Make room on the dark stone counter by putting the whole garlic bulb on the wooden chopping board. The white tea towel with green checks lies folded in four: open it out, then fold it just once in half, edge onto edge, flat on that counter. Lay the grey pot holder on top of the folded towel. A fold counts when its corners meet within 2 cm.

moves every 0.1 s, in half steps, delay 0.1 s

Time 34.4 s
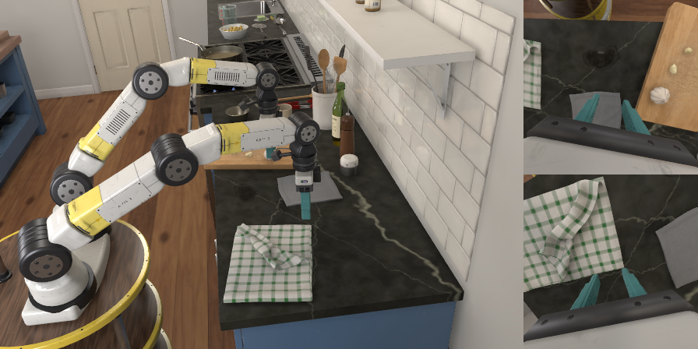C531 R521720550501600500508500600049e438652518 L496708621500600500509500600049e410629599

hold
R496500495
hold
R495500496
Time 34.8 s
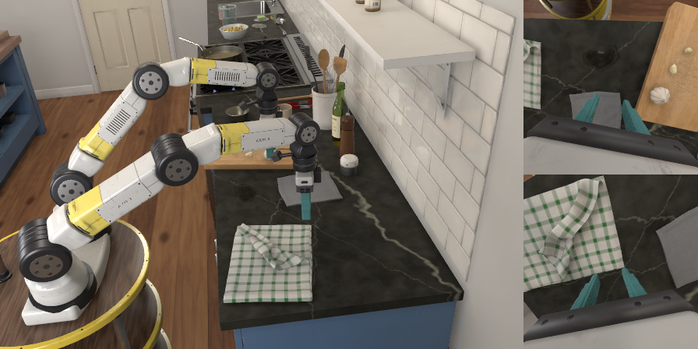C531 R521720550501600500508500600049e438651517 L496708621500600500509500600049e410629599

hold
hold
R489536492
R481570486502500501500
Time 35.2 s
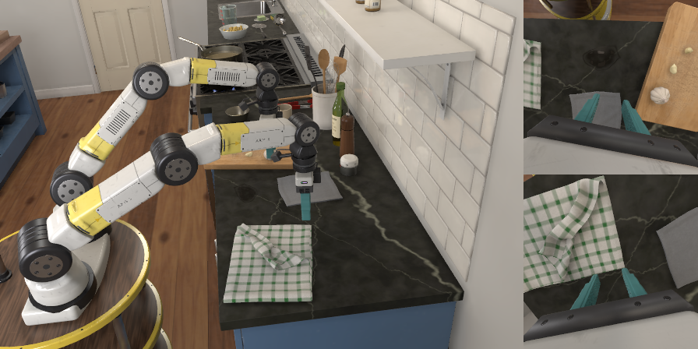C531 R520724549501600500508500600049e437650517 L496708621500600500509500600049e410629599

R481568486500500503500
R487552490
R494540495
R497526498500500500490
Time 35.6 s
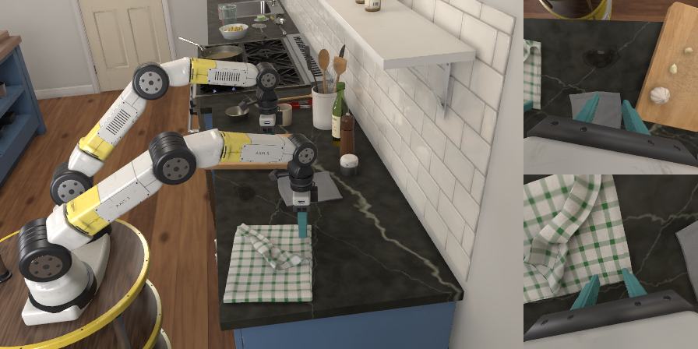C531 R518737548500600500508500600049e437650515 L496708621500600500509500600049e410629599

R497512498
R495502496501500498490
R497502498500500500490
R498502499500500500490
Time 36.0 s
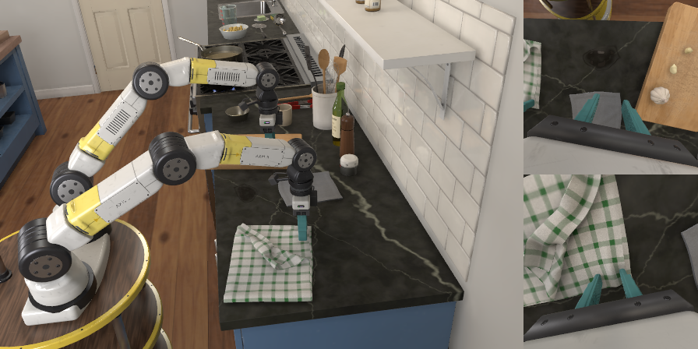C531 R518738548500600500508500600036e438650515 L496708621500600500509500600049e410629599

R497502498500500500490
R494504498500500500490
R497504498500500500490
R498502499500500500490
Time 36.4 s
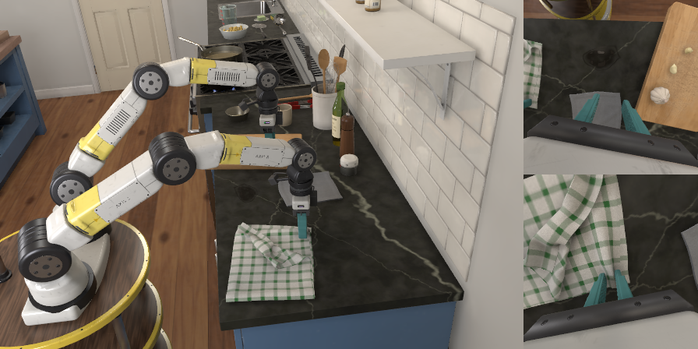C531 R518738548500600500508500600017e437649515 L496708621500600500509500600049e411629599

R497502498500500500491
R496502499500500500493
R497502498502500501494
R497502498502500501494
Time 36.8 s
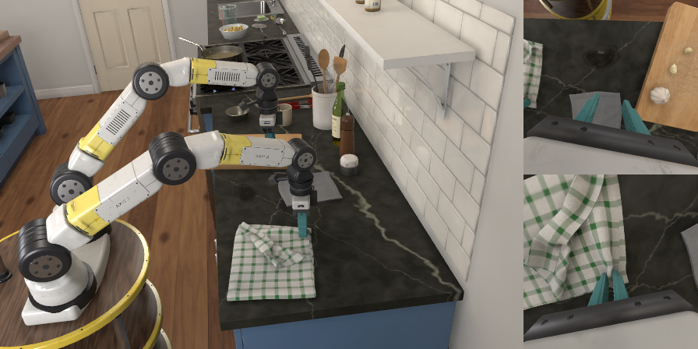C531 R518738548500600500508500600012e438650515 L496708621500600500509500600049e411629599

hold
hold
hold
hold
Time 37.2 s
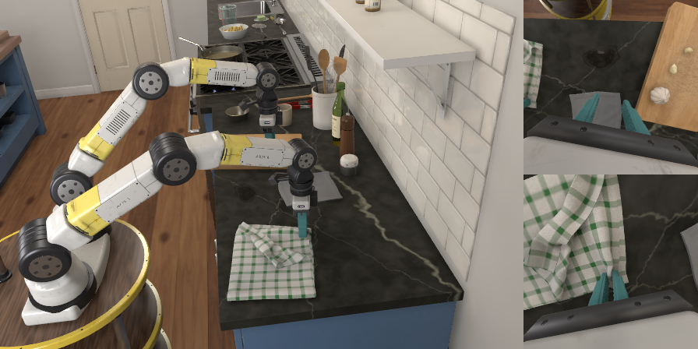C531 R518738548500600501508499600011e438649515 L496708621500600500509500600049e411629599

hold
hold
hold
hold
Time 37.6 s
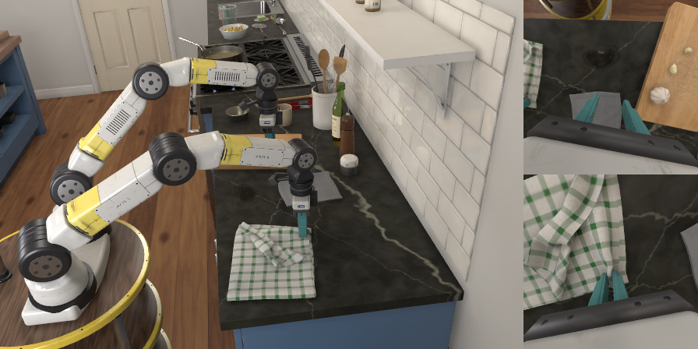C531 R518738548500600501508499600011e438649515 L496708621500600500509500600049e411629599

hold
hold
R497502498500500500512
R497502498500500500524
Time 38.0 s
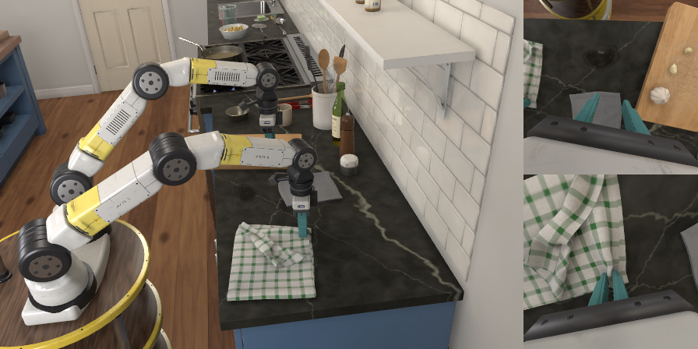C531 R518738548500600501508499600011e438649515 L496708621500600500509500600049e411629599

hold
R497502498499500502536
hold
R497502498500500500524
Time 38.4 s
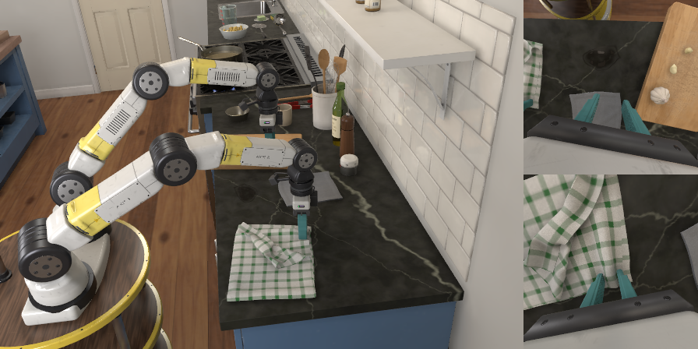C531 R518738548500600500508500600047e438650515 L496708621500600500509500600049e411629599

hold
hold
hold
hold
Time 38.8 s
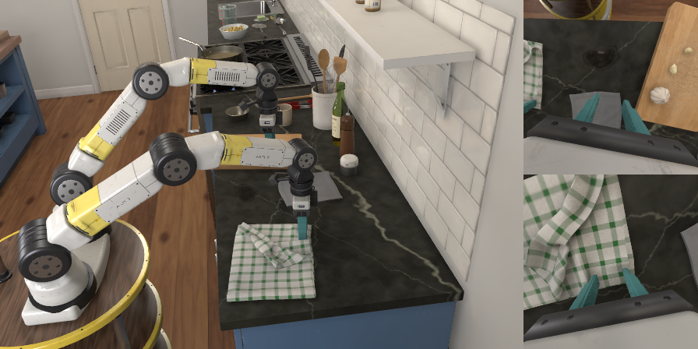C531 R518738548500600500508500600052e438650515 L496708621500600500509500600049e411629599

hold
hold
hold
hold
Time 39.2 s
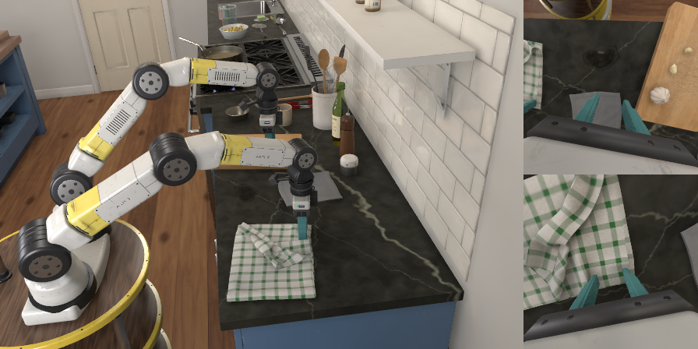C531 R518738548500600500508500600052e438650515 L496708621500600500509500600049e411629599

R498500499500500500490
R498500499500500500490
R497500498500498500490
hold
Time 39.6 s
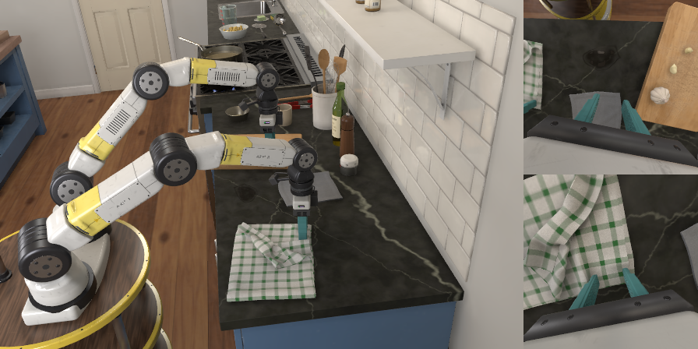C531 R518738548500600500507500600042e438650515 L496708621500600500509500600049e411629599

hold
hold
R497500498500502500490
R497500498500502500490
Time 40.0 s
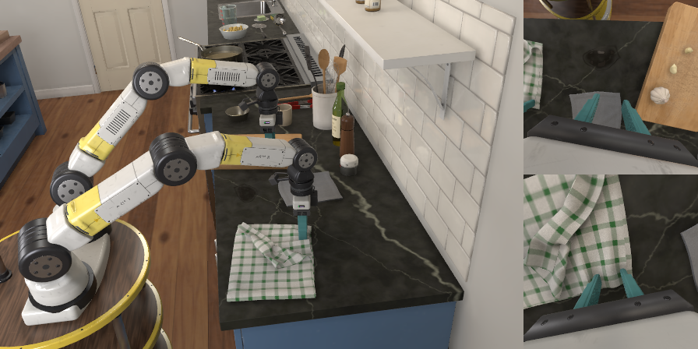C531 R518738548500600500508500600042e438650515 L496708621500600500509500600049e410629599

R497500498500500500490
hold
R497500498500500500490
R497500498500500500490
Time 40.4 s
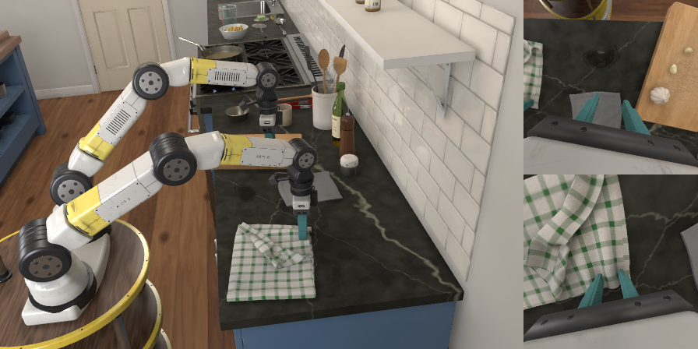C531 R518738548500600500508500600023e438650515 L496708621500600500509500600049e410629599

R497500498500500500490
R497500498500500500490
R497500498500500500490
R497500498500500500491
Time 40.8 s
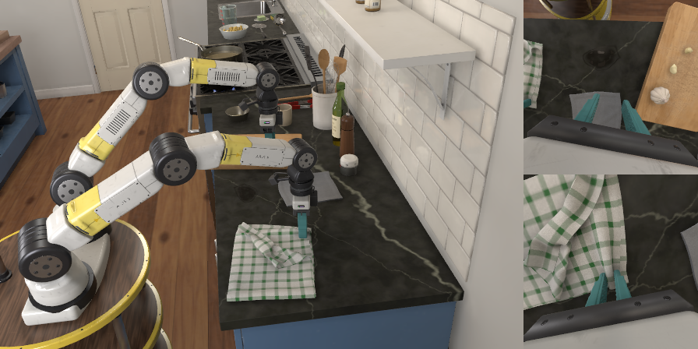C531 R518738548500600500508500600014e438650515 L496708621500600500509500600049e410629599

R497500498500500500493
R497500498500500500494
R498500499500500500494
R498500499500500500494
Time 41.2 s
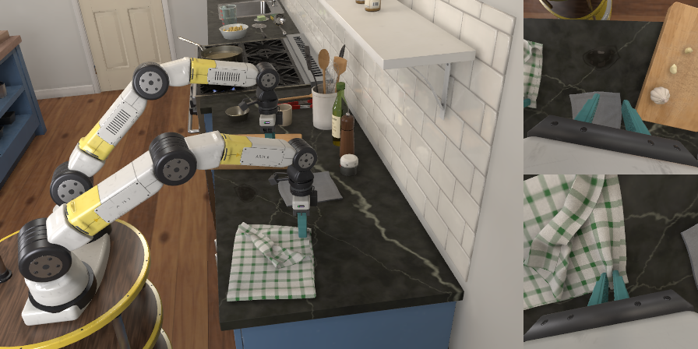C531 R518738548500600500508500600012e438650515 L496708621500600500509500600049e410629599

hold
hold
hold
R497500498
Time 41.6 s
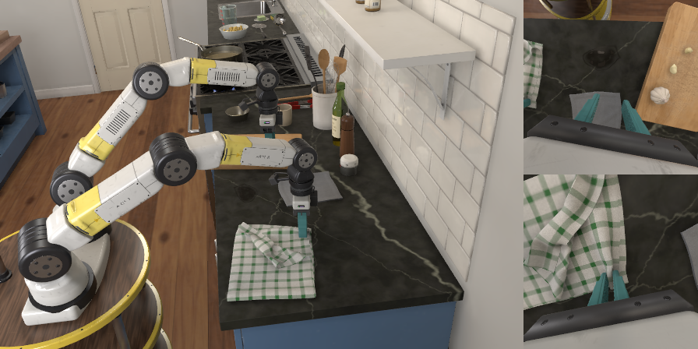C531 R518738548500600500508500600012e438650515 L496708621500600500509500600049e411629599

hold
R498500499
hold
hold
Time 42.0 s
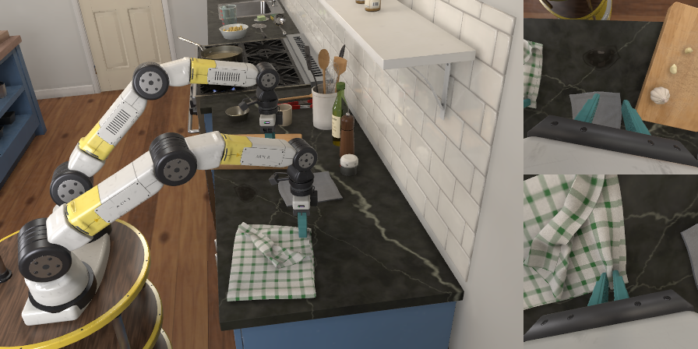C531 R518738548500600500508500600012e438650515 L496708621500600500509500600049e411629599

R497500498
hold
hold
R498500499
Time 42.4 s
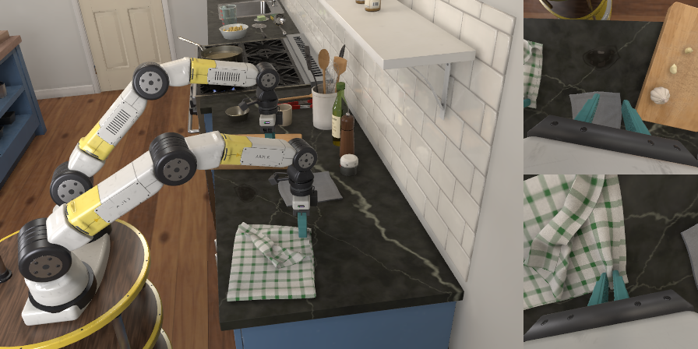C531 R518738548500600500508500600012e438650515 L496708621500600500509500600049e411629599

hold
hold
R498500499500500500510
R498500499500500500509
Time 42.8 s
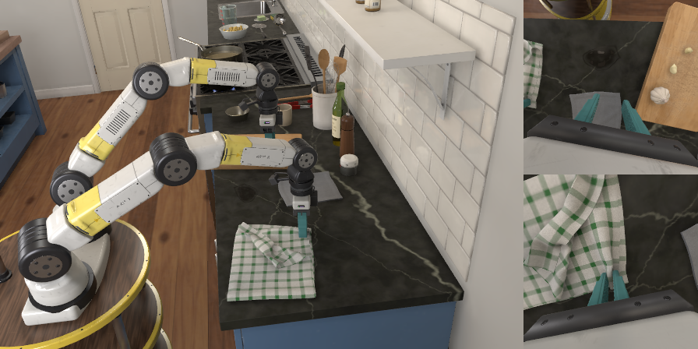C531 R518738548500600500508500600012e438650515 L496708621500600500509500600049e411629599

hold
hold
hold
R497502498500500500497
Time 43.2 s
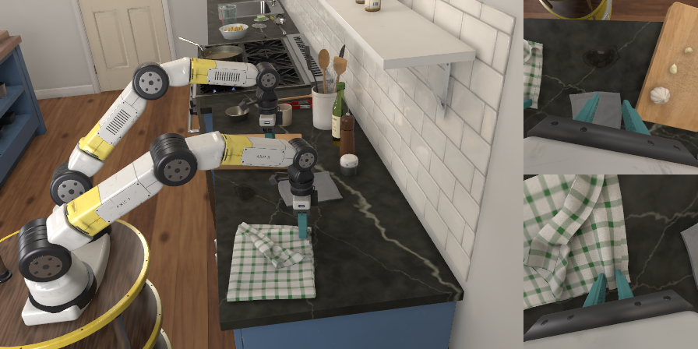C531 R518738548500600500508500600021e438650515 L496708621500600500509500600049e411629599

hold
hold
R497500498500500500510
R498500499
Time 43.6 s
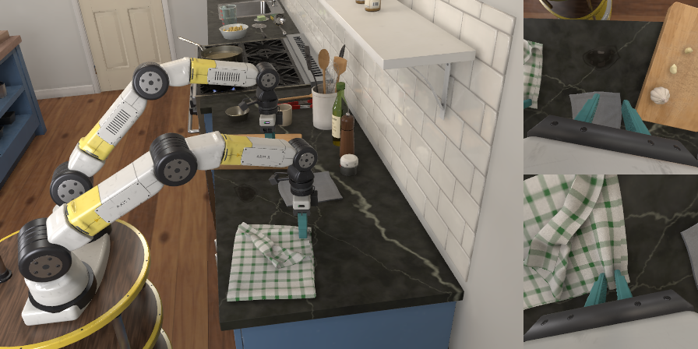C531 R518738548500600500508500600019e438650515 L496708621500600500509500600049e411629599

R497502500500500500519
R496500505
R497500508500500500520
R498502509
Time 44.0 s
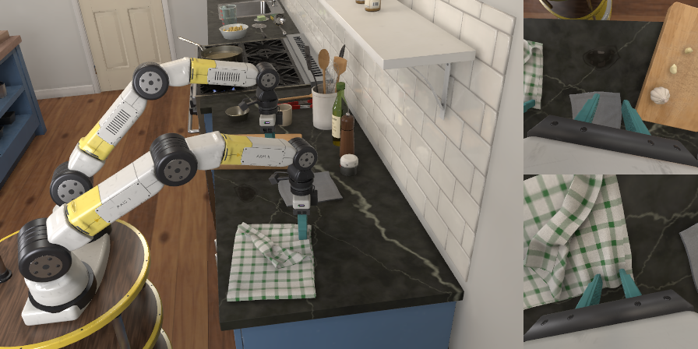C531 R518738549500600500508500600046e438650516 L496708621500600500509500600049e411629599

R498502506500500500506
R497500508
R497502508
R498502509
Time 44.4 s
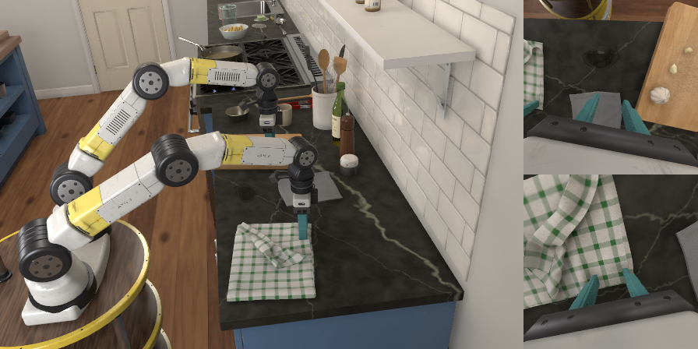C531 R518738550500600500508500600053e438652517 L496708621500600500509500600049e411629599

R498500509
R497502508
R496498505501500498497
R496486502501500498490
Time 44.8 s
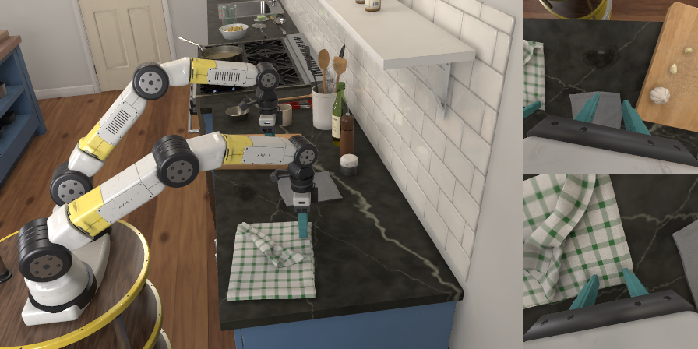C531 R518738552500600500508500600053e438652518 L496708621500600500509500600049e411629599

R494474498500500500494
R490478493500500500495
R488494489
R493510492
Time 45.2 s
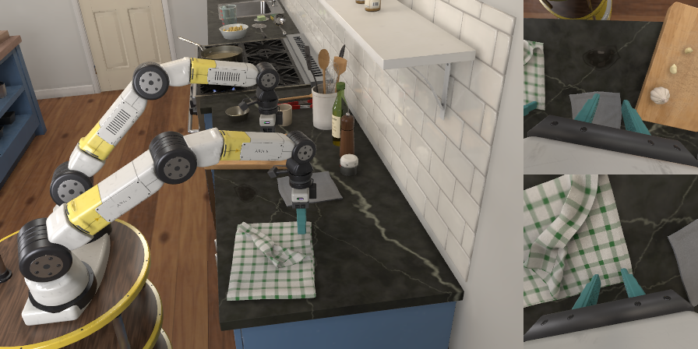C531 R517735551500600500507500600048e437649517 L496708621500600500509500600049e410629599

R498520496
R497516498
hold
hold
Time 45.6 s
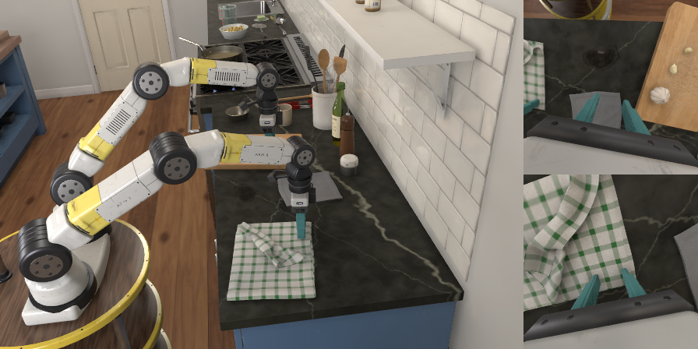C531 R517738551500600500508500600048e437650517 L496708621500600500509500600049e410629599

hold
hold
hold
R498498499
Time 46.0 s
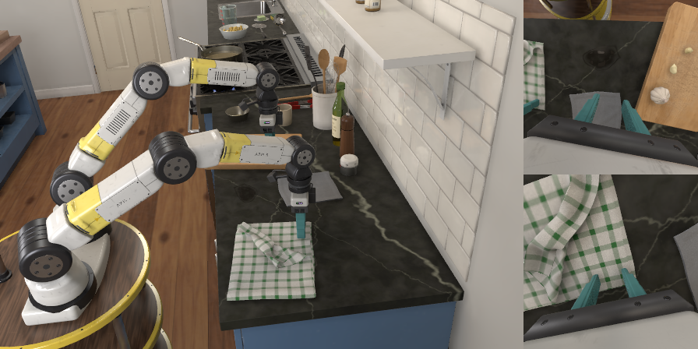C531 R517738551500600500508500600048e437650517 L496708621500600500509500600049e410629599

hold
hold
hold
R496500499500500500490
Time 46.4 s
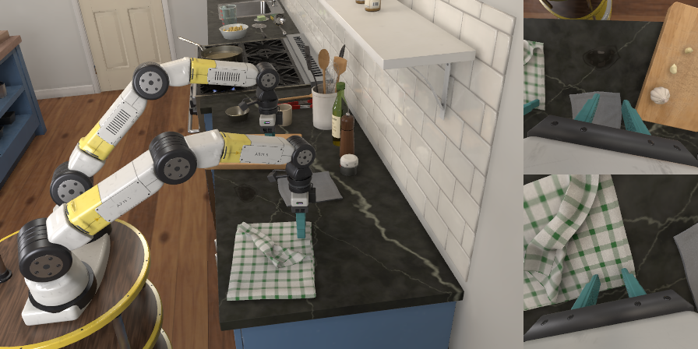C531 R517738551500600500508500600048e437650517 L496708621500600500509500600049e410629599

R496500499500500500490
R496500499500500500490
R497500498
R500500497500500500490
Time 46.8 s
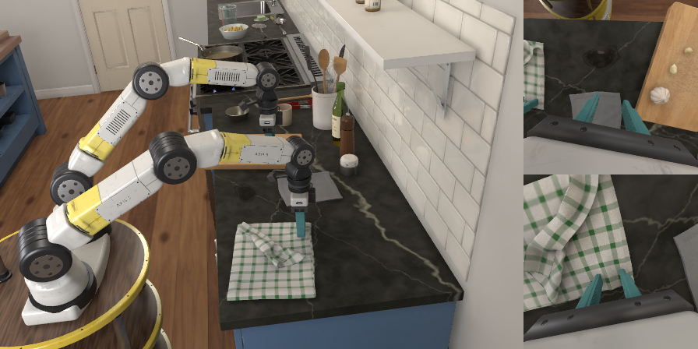C531 R517738551500600500508500600038e437650517 L496708621500600500509500600049e410629599

R497500498500500500490
R497500498500500500497
hold
hold
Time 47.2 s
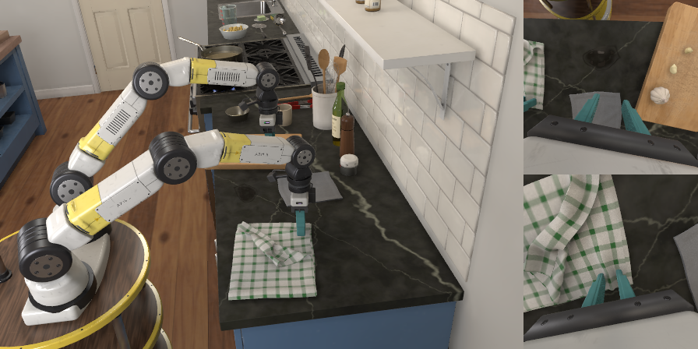C531 R517738551500600500508500600025e437650517 L496708621500600500509500600049e410629599

hold
hold
R498498499500500500490
R497498498500500500490
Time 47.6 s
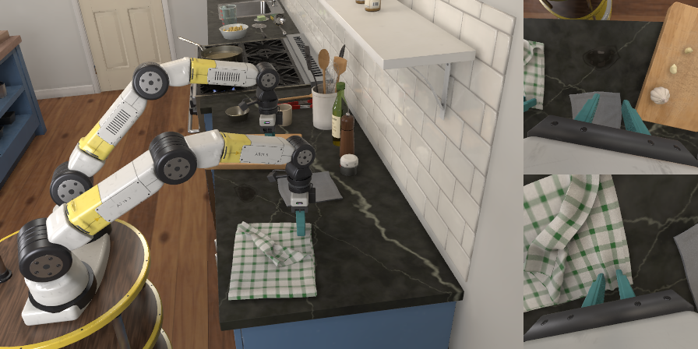C531 R517738551500600500508500600016e437650517 L496708621500600500509500600049e411629599

R497500498501500498492
R498500499501500498492
R498500499500500500492
R496500499
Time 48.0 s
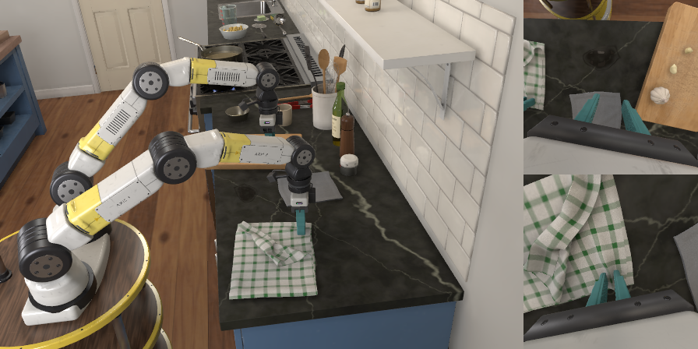C531 R517738551500600500507500600006e437650517 L496708621500600500509500600049e410629599

R496500499500500500495
R498500499
hold
hold
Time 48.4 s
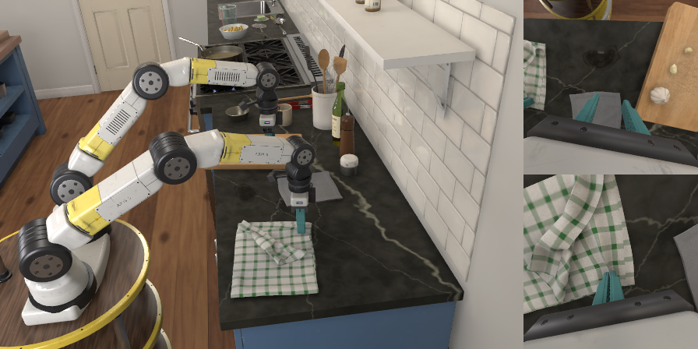C531 R517738551500600500507500600002e437650518 L496708621500600500509500600049e410629599

hold
hold
hold
R490460480
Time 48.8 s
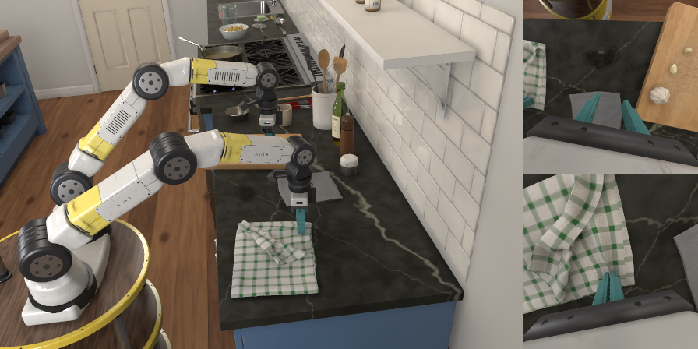C531 R517738551500600500507500600002e437650517 L496708621500600500509500600049e411629599

R480422463
R476408455
R476416455 L499498492
R477428450500496500500 L510504470e514512495
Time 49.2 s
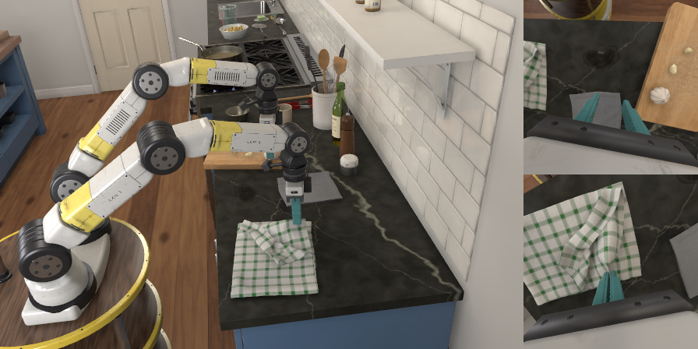C531 R513722544501600500507500600002e432640513 L496708621500600500509500600049e410629599

R477438448501490498500 L519508444
R479446442502480494500 L523508432
R477454438503470492500 L523508430
R476462435502468491500 L524510431
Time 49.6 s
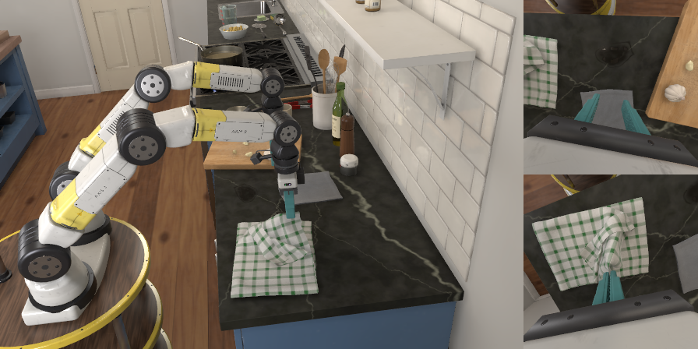C531 R508708530505600502493498600002e422625501 L501710607500600500509500600049e414630594

R477468433502468491500 L523510432
R477470433503468490500 L523510432500498497500
R477470433503468490500 L523510432
R477472433503466492500 L523508432
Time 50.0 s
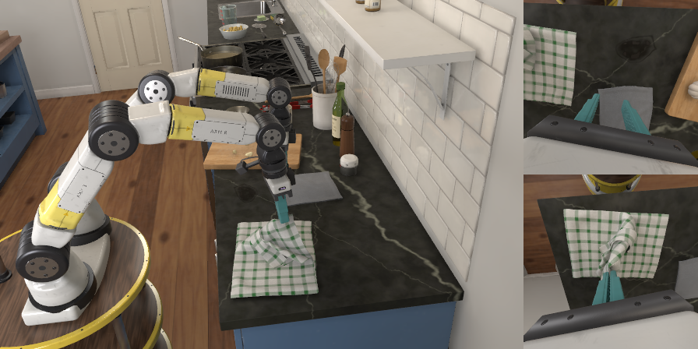C531 R504703518511599505471498596002e414617492 L506712594501600500508500600049e417632589

R477472433503466492500 L524510435
R477472433503468490500 L525510434
R477470433503468490500 L522510434
R476470435502468491500 L522510434
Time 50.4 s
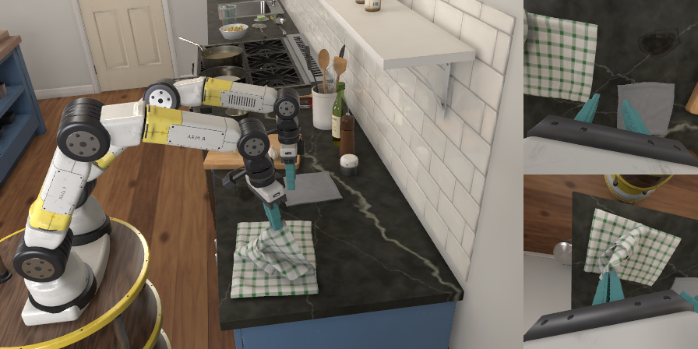C531 R500697503516598511448499585002e404611481 L512714579501600500508500600049e423636582

R476472435502468491500 L522510434
R476472435504468491500 L523510432500498497500
R476472435504466491500 L525510434
R476470435502466491500 L524510435
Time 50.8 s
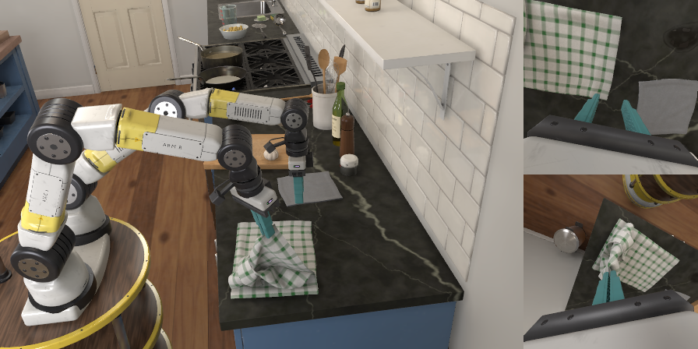C531 R494690486520596519426502567002e393607471 L518717562501600500507500600049e429644571

R478474439502470491500 L520510440
R485482464502482494500 L510504463
hold
hold
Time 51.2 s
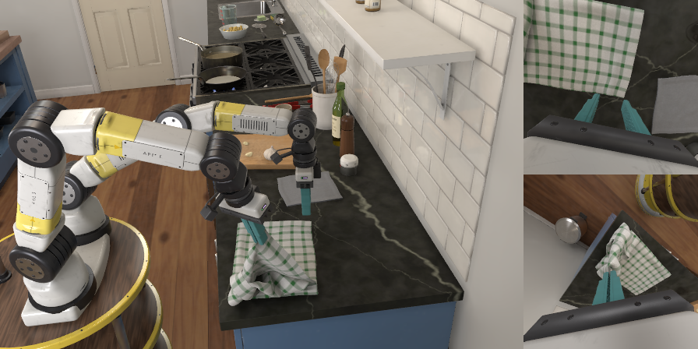C531 R491686478521595523417505556002e389606468 L522719553502600500507500600049e433650565

hold
hold
hold
hold
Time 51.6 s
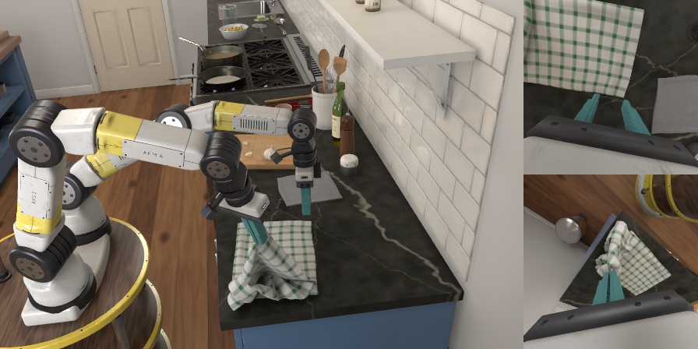C531 R491686478521595523417505556002e389606468 L522719553502600500507500600049e433650565

R498498503 L495500504
hold
hold
hold
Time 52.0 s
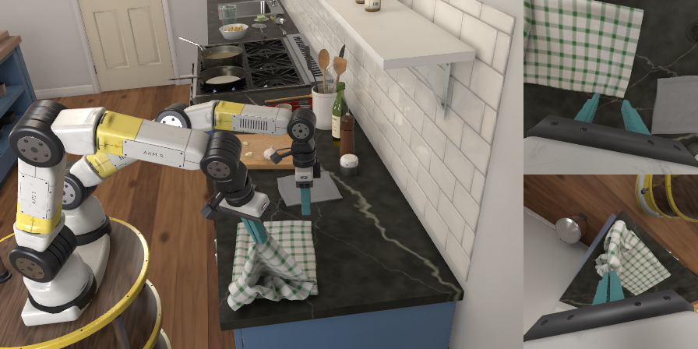C531 R491686478521595523417505556002e389606468 L521719554502600500507500600049e432649566

hold
hold
hold
L489536502500498500500
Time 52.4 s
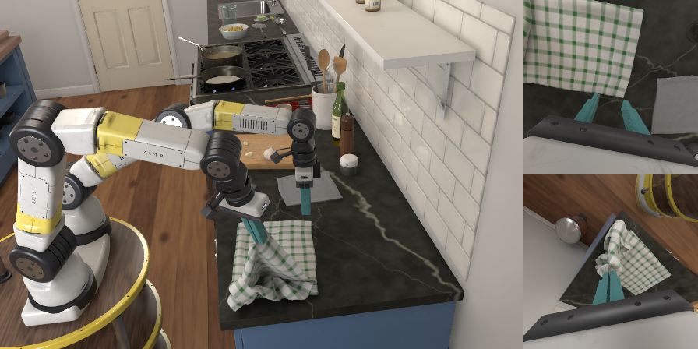C531 R491686478521595523417505556002e389606468 L521719554502600500507500600049e432649566

L479572502500498503500
L479574502500498503500
L484560501
L490544500500498500500
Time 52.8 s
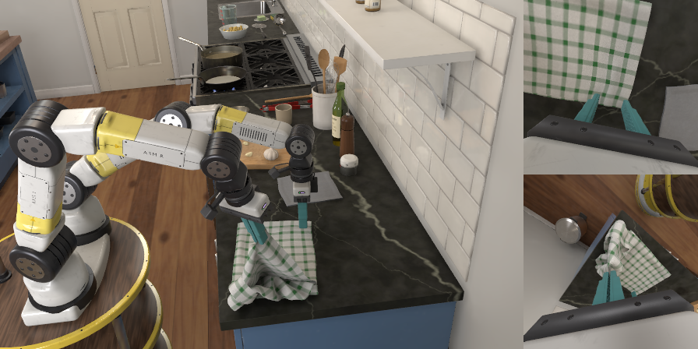C531 R491686478521595523417505556002e389606468 L518734554500600501506499600049e432648567

L496528499500498500493
L496514499
L494502501498500499486
L497498500
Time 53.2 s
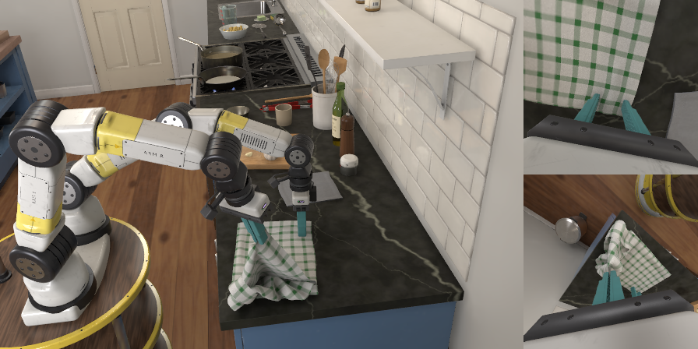C531 R491686478521595523417505556002e389606468 L518738554500600500505500600046e432649568

L499498502500502500490
L497498500500502500493
L494498501500500500500
L496498502500500500491
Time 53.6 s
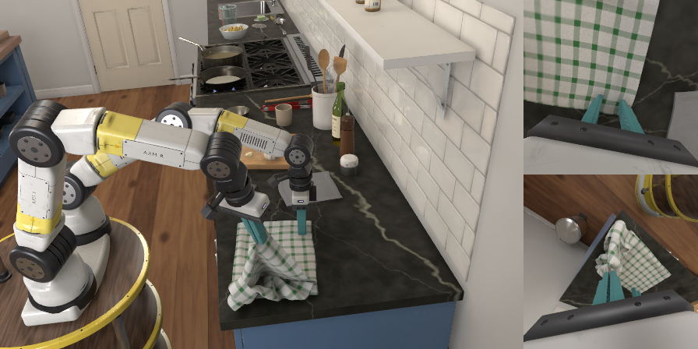C531 R491686478521595523417505556002e389606468 L517738554500600500505500600035e432649568

L499498502500500500500
hold
hold
hold
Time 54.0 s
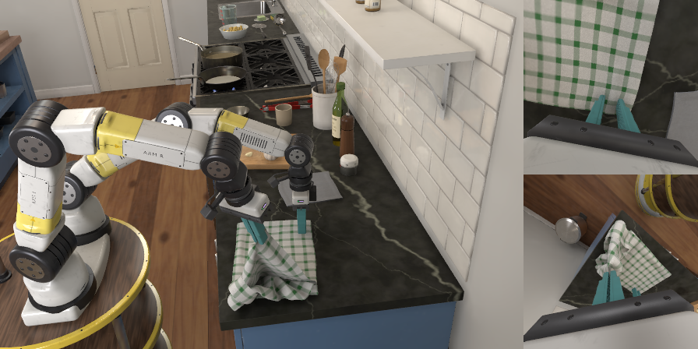C531 R491686478521595523417505556002e389606468 L518738554500600500505500600026e432649568

hold
L497500500
L497500500500500500509
hold
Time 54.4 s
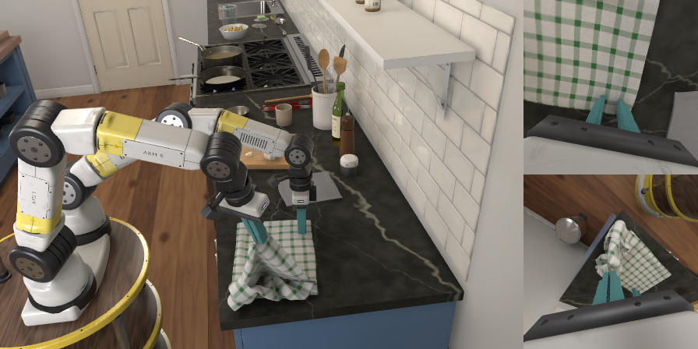C531 R491686478521595523417505556002e389606468 L518738554500600500505500600026e432649567

L496498502500500500516
hold
L499500502500500500523
hold
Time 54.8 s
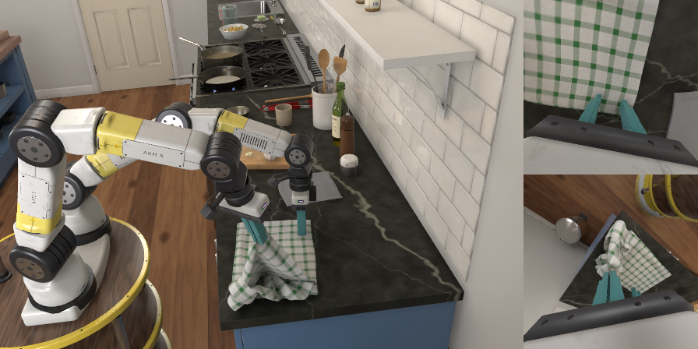C531 R491686478521595523417505556002e389606468 L518738554500600500505500600049e432649567

L497498500
hold
hold
hold
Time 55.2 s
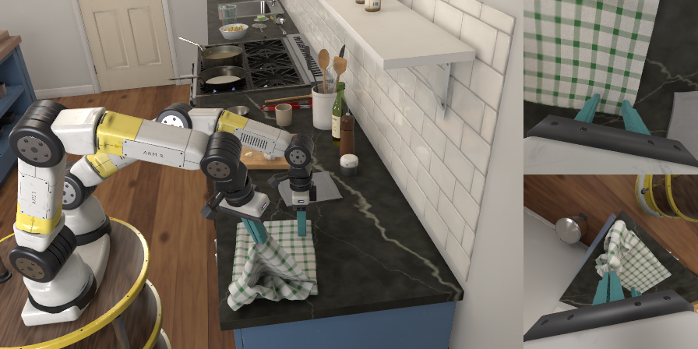C531 R491686478521595523417505556002e389606468 L518738554500600500505500600049e433650567

L497500500498500499491
L497500500498500499490
L497500500500500500490
L497500500500500500490
